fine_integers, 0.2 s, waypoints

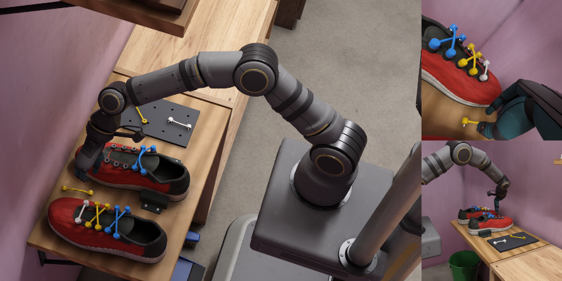R 575 161 80, -1 -3 -100, 38 92 -4, 7, tips 13 26 104, 13 53 105, 5 37 62. Base. Camera 217 901 1515, 7 -54 -84, -95 -30 11
57547,16125,8044,-6075,-30748,561,678,1281,2561,10417,1274,5320,10520,535,3678,6222,0,0,0

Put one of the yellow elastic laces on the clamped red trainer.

58656,17140,4248,-2896,-31248,76,678,1283,2527,10411,1260,5320,10520,527,3681,6166,7,-12,-4
